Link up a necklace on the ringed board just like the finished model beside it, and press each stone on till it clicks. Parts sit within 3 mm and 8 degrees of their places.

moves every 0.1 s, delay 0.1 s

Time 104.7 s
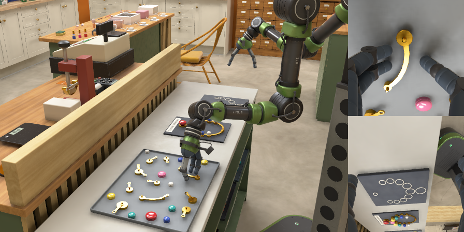C524 R597652778492597475595500468126t500425646i512574647m488574647e660612712 L517689550500600500450500414036t500527646i512474646m488474647e609638588

L515499492
L514500493
L510501495
L506501497
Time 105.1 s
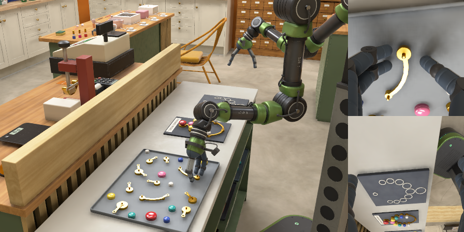C524 R597652778492597475595500468126t500425646i512574647m488574647e660612712 L521689547500600500450500414036t500527646i512474646m488474647e612638589

L503500498
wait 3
L501500499
L501501499
hold
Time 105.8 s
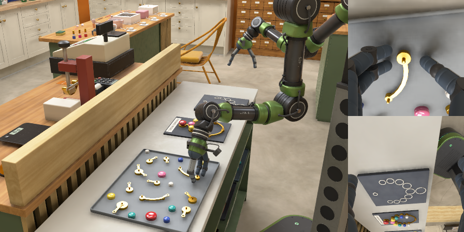C524 R597652778492597475595500468126t500425646i512574647m488574647e660612712 L522689547500600500450500414036t500527646i512474646m488474647e612638589

L501501500
L501501500
L501501500
L501501499
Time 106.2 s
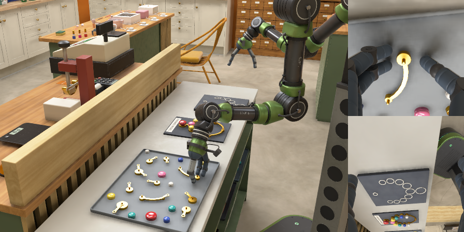C524 R597652778492597475595500468126t500425646i512574647m488574647e660612712 L522690547500600500450500414036t500527646i512474646m488474647e613638589

L501501499
hold
L501500499
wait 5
L501500500t500496500i500504500m500504500
Lt500495500i500505500m500505500
Lt500495500m500505500
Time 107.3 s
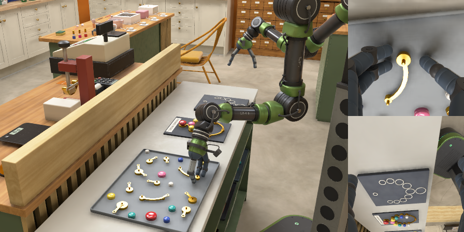C524 R597652778492597475595500468126t500425646i512574647m488574647e660612712 L522690547500600500450500414029t500524646i512477646m488477647e613638589

Lt500495500i500505500m500505500
Lt500495500i500505500m500505500
Lt500495500i500505500m500505500
Lt500495500i500505500m500505500
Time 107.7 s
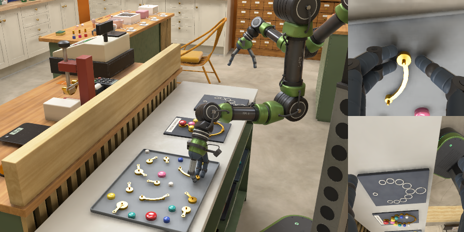C524 R597652778492597475595500468126t500425646i512574647m488574647e660612712 L522690547500600500450500414020t500519646i512482646m488482647e613638589

Lt500495500i500505500m500505500
Lt500495500i500505500m500505500
Lt500495500i500505500m500505500
Lt500500499i500505500m500500499
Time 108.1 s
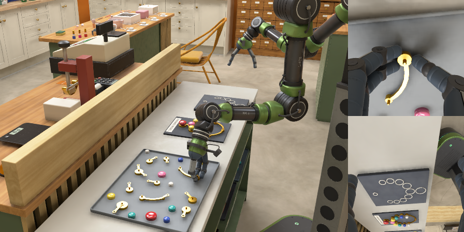C524 R597652778492597475595500468126t500425646i512574647m488574647e660612712 L522689547500600500450500414012t500515646i512487647m488486647e613638589

Lt500498499i500501500m500502499
Lt500494498i500502499m500505498
Lt500493498
Lt500495499
hold
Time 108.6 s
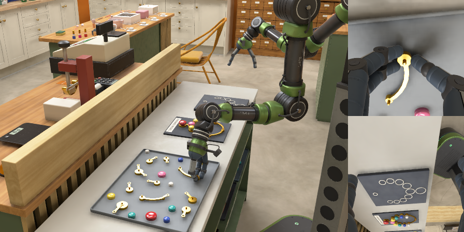C524 R597652778492597475595500468126t500425646i512574647m488574647e660612712 L522690547500600500450500414010t500514645i512488647m488486647e613638589

Li500503499
Lt500495498
Lm500506498
Lt500494498i500504498
L500498499
L500496500
L500493500i500503499
L501491500
L501489499
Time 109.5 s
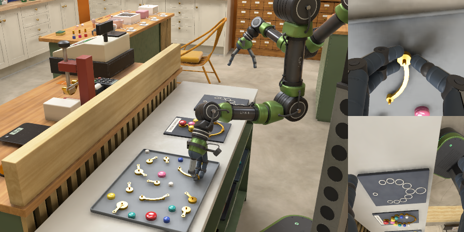C524 R597652778492597475595500468126t500425646i512574647m488574647e660612712 L522688547500600500450500414010t500514645i512489646m488486647e613638589

L500489499
L500492499
hold
hold
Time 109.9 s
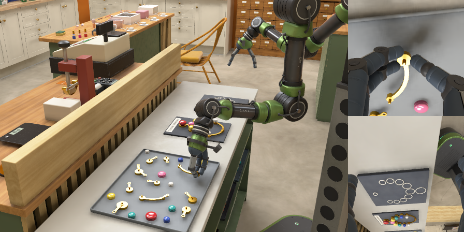C524 R597652778492597475595500468126t500425646i512574647m488574647e660612712 L522685547500600500450500414010t500514645i512489646m488486647e612638589

hold
L500491503500502500500
L499483509500504500500
L499475523500508500500
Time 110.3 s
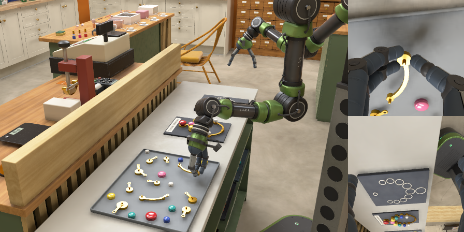C524 R597652778492597475595500468126t500425646i512574647m488574647e660612712 L522683548500600500448500414010t500514645i512489646m488486647e612638589

L500475537500512500500
L500480550500514500500
L501488556500515500500
L502495559500514500500
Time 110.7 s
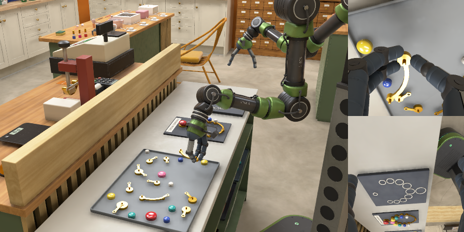C524 R597652779492597475595500468126t500425646i512574647m488574647e660612712 L521675566500600499434499425010t500514645i512489646m488486647e616637589

L502499561501514500500
L502500561501514500500
L501499561501515500500
L502499560501515500500
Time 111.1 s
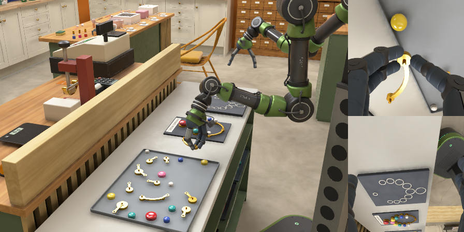C524 R597652778492597475595500468126t500425646i512574647m488574647e660612712 L522675584500600499424499435005t500512645i512490646m488488646e619637585

L503499560501515500500
L504500560501514500500t500498500i500502500m500502500
L500500487500497500500t500499501i500502501m500502501
Lt500499502
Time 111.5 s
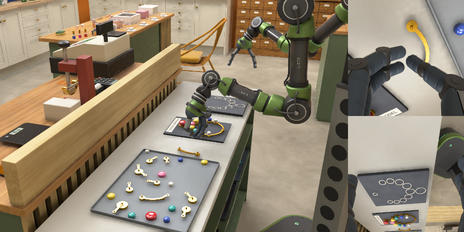C524 R597652779492597475595500468126t500425646i512574647m488574647e660612712 L522675597500600498417499444000t500508644i512492646m488492646e617637583

Lt500498501i500503501m500502501
Lt500497501i500504501m500504501
Lt500498499i500502499m500501499
Li500500499m500500499
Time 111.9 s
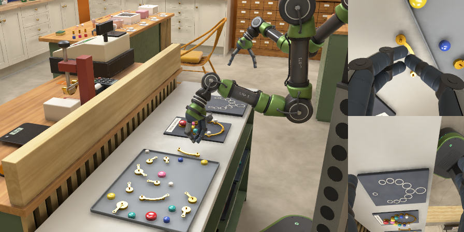C524 R597652778492597475595500468126t500425646i512574647m488574647e660612712 L522675592500600499420499440000t500506645i512495647m488494647e619637584

Lt500512503i500487503m500487503
Lt500533507i500464507m500464507
Lt500549506i500443503m500453505
Lt500555499i500450500m500451500
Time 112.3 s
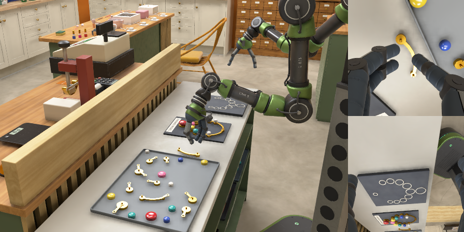C524 R597652778492597475595500468126t500425646i512574647m488574647e660612712 L522675592500600498420499440067t500542652i512455653m488459653e618637584

Lt500536496i500462494m500468497
Lt500525493i500479494m500475494
Li500489496m500485496
hold
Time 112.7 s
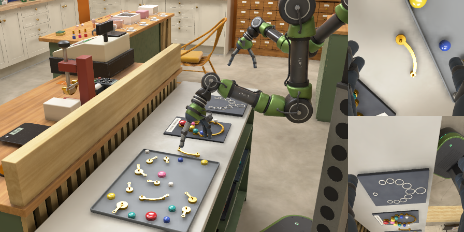C524 R597652779492597475595500468126t500425646i512574647m488574647e660612712 L522675592500600498420499440126t500574646i512427647m488428648e618637584

Lt500496499i500504499m500503498
L499501499500497500500t500488500i500511500m500511499
L498502499500494500500t500488500i500512500
L497505500500490500500t500489500i500511500m500510500
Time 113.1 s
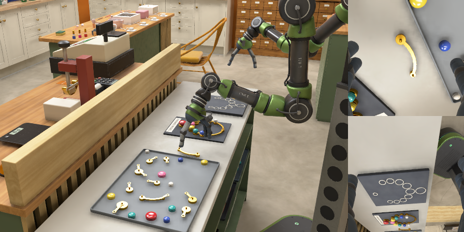C524 R597652778492597475595500468126t500425646i512574647m488574647e660612712 L521676592500600498422499438111t500564646i512437647m488437647e618637584

L496507500501487500500t500489500i500511500m500511500
L495509500501485500500t500488500i500511500m500512500
L495509500501484500500t500489500i500511500m500511500
L495508501500484500500t500489498i500511498m500511498
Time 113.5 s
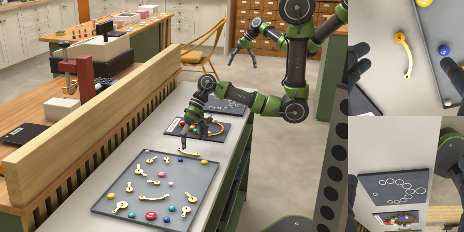C524 R597652779492597475595500468126t500425646i512574647m488574647e660612712 L520678592500600499433500426085t500552646i512449647m488449647e614637585

L495508501500484500500t500489493i500511494m500512494
L495508501500484500500t500488488i500512489m500512489
L494508501501484500500t500487486i500513486m500513486
L495508501501484500500t500488489i500511489m500511489
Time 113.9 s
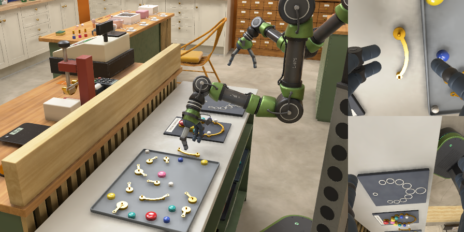C524 R597652779492597475595500468126t500425646i512574647m488574647e660612712 L518681593500600500449500414055t500537635i512465637m488465637e609638586

L496508500501486500500t500489494i500511494m500511494
L497506500500489500500t500490498i500510498m500510498
L499504500500493500500t500489499i500511499m500511499
Lt500498499i500502499m500502499
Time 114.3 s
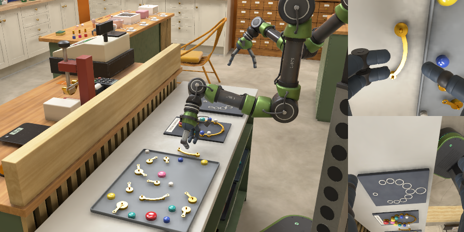C524 R597652778492597475595500468126t500425646i512574647m488574647e660612712 L516684593500600500462500408030t500524629i512477631m488477631e606638587

L500500500t500499500i500501500m500501500
Lt500499500i500501500m500501500
Lt500496499i500504499m500503499
Lt500499500i500501500m500501500
Lt500499500i500501500m500501500
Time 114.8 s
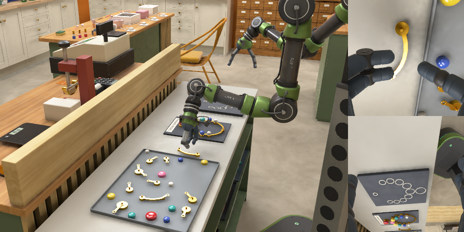C524 R597652778492597475595500468126t500425646i512574647m488574647e660612712 L516684593500600500462500407024t500521629i512480630m488480630e606638587

Lt500500501m500500501
Lt500508509i500492508m500492508
Lt500527517i500474516m500474516
Lt500541517i500459517m500459517
Lt500542509i500455508m500455508
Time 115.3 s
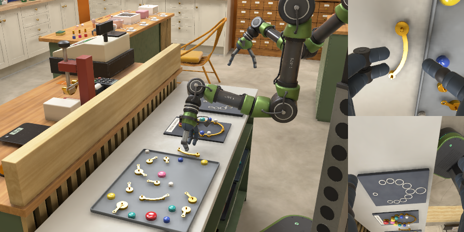C524 R597652778492597475595500468126t500425646i512574647m488574647e660612712 L516684593500600500462500407084t500551647i512450648m488450648e606638587

Lt500528502i500469501m500469501
hold
Lt500508498i500494499m500494499
hold
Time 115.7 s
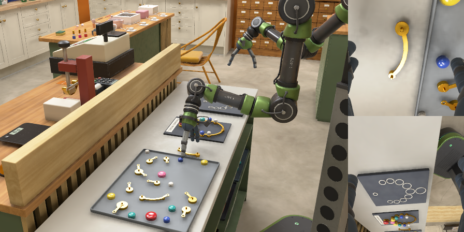C524 R597652778492597475595500468126t500425646i512574647m488574647e660612712 L516684593500600500462500407126t500572647i512427647m488427647e606638587

L501499499t500496499i500506500m500506500
L503499499500499500500t500489500i500512500m500512500
L505499498t500488500
L507499498500498500500t500489499i500510499m500510499
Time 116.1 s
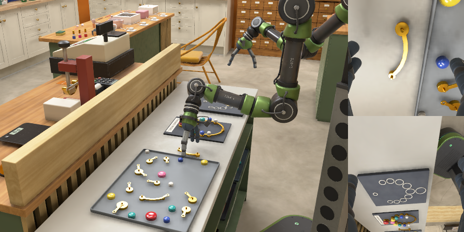C524 R597652778492597475595500468126t500425646i512574647m488574647e660612712 L517684593500600500463500407110t500564646i512437647m488437647e606638587

L509499497t500489500i500511500m500511500
L511499497500498500500t500489500i500511500m500511500
L512499497t500488500i500512500m500512500
L512500497500498500500t500489500i500512500m500512500
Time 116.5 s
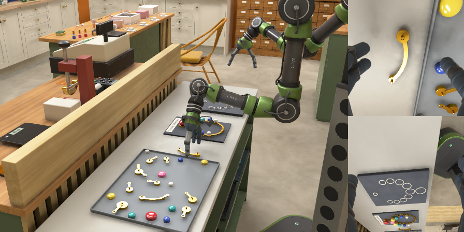C524 R597652778492597475595500468126t500425646i512574647m488574647e660612712 L520684592500600500465500406086t500552646i512449647m488449647e609638586

L511501498500498500500t500489500i500512500m500512500
L511502498500498500500t500488500i500512500m500512500
L510504498t500488500i500512500m500512500
L507506498500499500500t500488500i500512500m500512500
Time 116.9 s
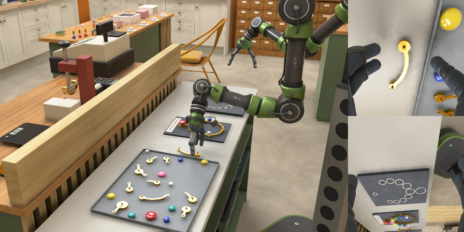C524 R597652778492597475595500468126t500425646i512574647m488574647e660612712 L524684592500600500467500406058t500538646i512463647m488462647e612638585

L504508498t500488500i500512500m500512500
L502509498t500498500i500502500m500502500
L502508498t500494499i500504499m500504499
L501507499t500496500i500504500m500505500
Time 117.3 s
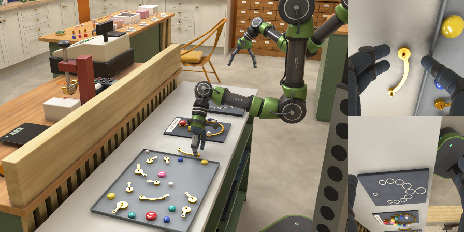C524 R597652778492597475595500468126t500425646i512574647m488574647e660612712 L524687591500600500467500405042t500530646i512471647m488470647e613638585

Lt500495499i500504499m500504499
Lt500499500i500501500m500501500
Lt500498500i500501500m500501500
Lt500495499i500504500m500504500
Lt500501500i500499500m500499500
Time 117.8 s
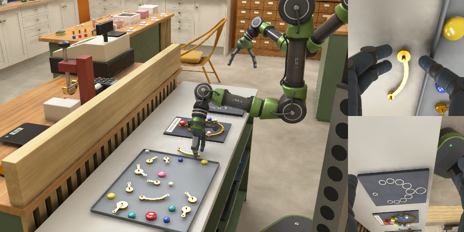C524 R597652779492597475595500468126t500425646i512574647m488574647e660612712 L524689591500600500467500405032t500524645i512475646m488475646e613638585

Lt500501500i500501500m500501500
Lt500498500i500504500m500504500
L500501500i500503500m500503500
L500502500t500500501i500500501m500500501
L500502500t500499500i500501500m500501500
